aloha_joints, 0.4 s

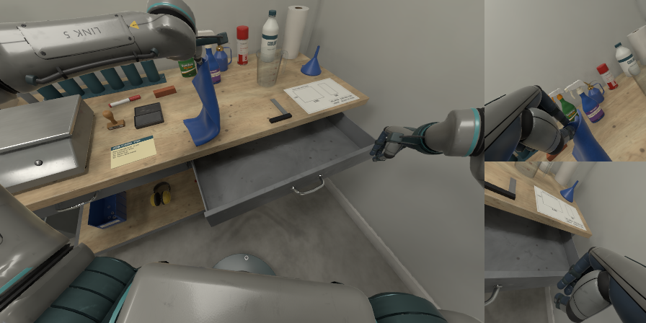R joints 151 98 52 127 41 102 -172, 458 -357 230, 0 -1 -100, 98 -18 0, 5, tips 15 38 122, 21 58 122, 4 58 123, -12 58 120, -27 60 108. L joints 150 41 48 102 -91 -71 105, 643 191 390, 46 4 -89, -83 -32 -45, 0, tips 17 -46 121, 16 -61 122, 7 -33 72, -8 -29 64, -17 -31 56. Torso joints 710. Camera 123 7 609, 58 6 -81, 10 -100 0
[2.623, 0.717, 0.842, 1.787, -1.581, -1.235, 1.824, 0.00, 0.017, -0.046, 0.121, 0.016, -0.061, 0.122, 0.007, -0.033, 0.072, -0.008, -0.029, 0.064, -0.017, -0.031, 0.056, 2.634, 1.715, 0.904, 2.224, 0.716, 1.783, -3.000, 0.05, 0.015, 0.038, 0.122, 0.021, 0.058, 0.122, 0.004, 0.058, 0.123, -0.012, 0.058, 0.120, -0.027, 0.060, 0.108, 0.710]

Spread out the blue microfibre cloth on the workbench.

[2.676, 0.755, 0.903, 1.777, -1.757, -1.122, 1.710, 0.00, 0.021, -0.079, 0.100, 0.023, -0.028, 0.107, 0.007, -0.033, 0.070, -0.009, -0.029, 0.063, -0.016, -0.031, 0.057, 2.634, 1.715, 0.904, 2.225, 0.715, 1.783, -3.000, 0.05, 0.015, 0.038, 0.122, 0.021, 0.057, 0.122, 0.004, 0.058, 0.123, -0.013, 0.058, 0.120, -0.027, 0.060, 0.108, 0.710]
